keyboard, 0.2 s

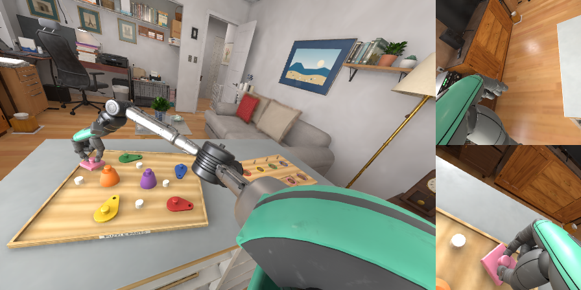R -366 372 419, 0 100 0, -99 0 -12, 6, tips 15 32 124, 16 61 125, 6 44 71, -10 40 63, -21 39 57. L -391 30 -84, 0 100 0, 81 0 -58, 96, tips 15 12 123, 21 -106 124, 4 -106 125, -13 -107 122, -28 -104 102. Base. Head -55 20. Camera 415, 10 47 87, 98 -21 0

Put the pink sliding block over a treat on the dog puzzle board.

R> d16 r19 w4 e1 x6 middle 0 0 -1 ring 0 0 -1 little 0 1 -1
